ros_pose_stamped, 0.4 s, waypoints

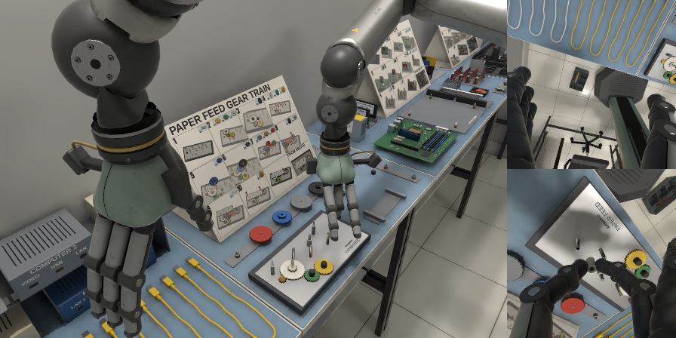R 415 -80 899, -7 10 -99, -60 79 12, 7, tips 0 -13 145, 23 89 140, 0 11 147, -23 87 140. L 474 341 1120, 0 0 -100, 0 -100 0, 126, tips 0 76 145, 23 -74 147, 0 -74 147, -23 -74 147. Base. Camera 233 533 1426, 44 -71 -55, -87 -49 -5
right_pose: {position: {x: 0.4146, y: -0.0796, z: 0.8988}, orientation: {x: 0.318, y: -0.946, z: -0.056, w: 0.016}}
right_gripper: {position: 0.0065}
right_thumb: {thumb_x: 0.0000, thumb_y: -0.0128, thumb_z: 0.1449}
right_index: {index_x: 0.0230, index_y: 0.0892, index_z: 0.1398}
right_middle: {middle_x: 0.0000, middle_y: 0.0114, middle_z: 0.1468}
right_ring: {ring_x: -0.0230, ring_y: 0.0866, ring_z: 0.1404}
left_pose: {position: {x: 0.4742, y: 0.3413, z: 1.1203}, orientation: {x: 1.000, y: 0.000, z: -0.001, w: 0.001}}
left_gripper: {position: 0.1261}
left_thumb: {thumb_x: 0.0000, thumb_y: 0.0757, thumb_z: 0.1449}
left_index: {index_x: 0.0230, index_y: -0.0741, index_z: 0.1465}
left_middle: {middle_x: 0.0000, middle_y: -0.0741, middle_z: 0.1465}
left_ring: {ring_x: -0.0230, ring_y: -0.0741, ring_z: 0.1465}
base: {forward: 0.0000, left: 0.0000, turn_left: 0.000}

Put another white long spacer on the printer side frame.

right_pose: {position: {x: 0.4124, y: -0.0520, z: 0.8851}, orientation: {x: 0.318, y: -0.946, z: -0.058, w: 0.015}}
right_gripper: {position: 0.0000}
right_thumb: {thumb_x: 0.0000, thumb_y: -0.0077, thumb_z: 0.1431}
right_index: {index_x: 0.0230, index_y: 0.0931, index_z: 0.1369}
right_middle: {middle_x: 0.0000, middle_y: 0.0037, middle_z: 0.1440}
right_ring: {ring_x: -0.0230, ring_y: 0.0867, ring_z: 0.1403}
left_pose: {position: {x: 0.4741, y: 0.3413, z: 1.1205}, orientation: {x: 1.000, y: 0.000, z: 0.000, w: 0.000}}
base: {forward: -0.0004, left: 0.0005, turn_left: 0.000}
